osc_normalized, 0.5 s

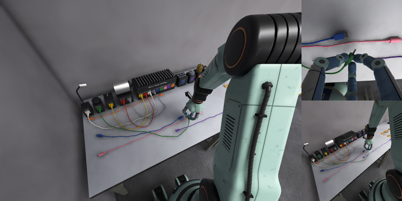R 346 -203 63, -1 0 -100, -52 -85 0, 11, tips 0 -16 147, 10 7 147, -10 7 147. Base. Camera 47 181 681, 62 -24 -75, -37 -93 0

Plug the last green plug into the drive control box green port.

[0.140, 0.092, -0.063, 0.005, -0.010, 0.346, 1.00, 0.000, 0.000, 0.000, 0.000, 0.000, 0.000, 0.000, 0.000, 0.000, 0.000, 0.000, 0.000]
